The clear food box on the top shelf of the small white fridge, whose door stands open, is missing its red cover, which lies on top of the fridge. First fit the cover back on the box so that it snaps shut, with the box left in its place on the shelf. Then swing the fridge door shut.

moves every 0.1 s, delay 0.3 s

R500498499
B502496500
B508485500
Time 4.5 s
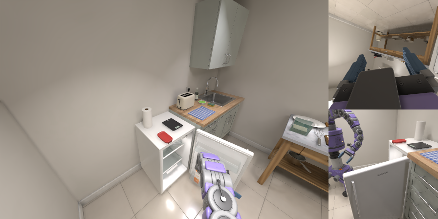C527 R629720357584546472510538592094e560636355

R501500500 B516472500
B522460501
B525453501
B526451500
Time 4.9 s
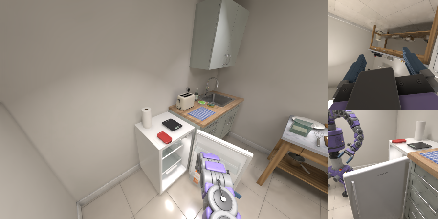C527 R631718358584546472510538592094e564636356

B525456500
B520465500
B513478500
B506491500
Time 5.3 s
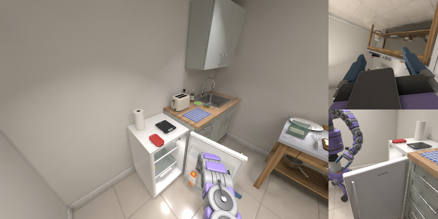C527 R630720357584547472510538592094e559637354

hold
hold
hold
hold
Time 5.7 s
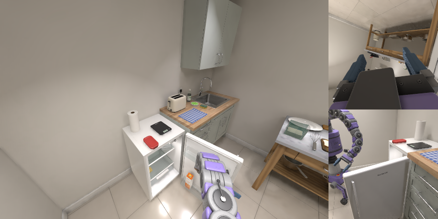C527 R626720357584547472510538592094e556636355

hold
R501499500 B500500500
R498499504503500500500
R494500510506499501500
